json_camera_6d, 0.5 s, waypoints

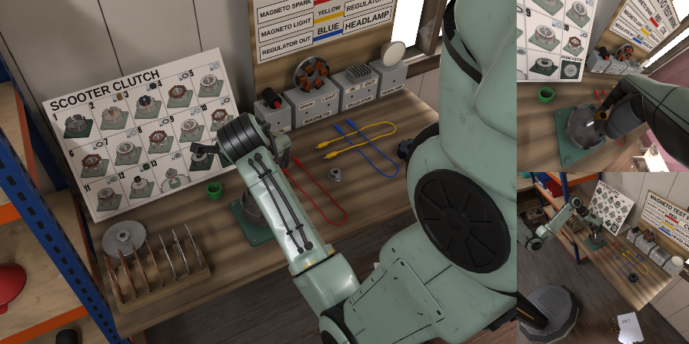R 12 15 1000, 6 69 72, 34 -70 63, 8, tips 19 36 148, 21 72 150, 8 54 75, -14 52 67. Camera 856, -6 -69 -72
{"arm": {"position": [0.012, 0.015, 1.000], "rotation": [-0.938, -0.210, 0.276, 0.342, -0.695, 0.632], "gripper": 0.008, "thumb": [0.019, 0.036, 0.148], "index": [0.021, 0.072, 0.150], "middle": [0.008, 0.054, 0.075], "ring": [-0.014, 0.052, 0.067]}}

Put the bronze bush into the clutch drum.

{"arm": {"position": [0.011, 0.020, 1.005], "rotation": [-0.938, -0.210, 0.276, 0.342, -0.695, 0.632], "gripper": 0.000, "thumb": [0.022, 0.051, 0.144], "index": [0.023, 0.059, 0.146], "middle": [0.008, 0.053, 0.076], "ring": [-0.014, 0.052, 0.067]}}
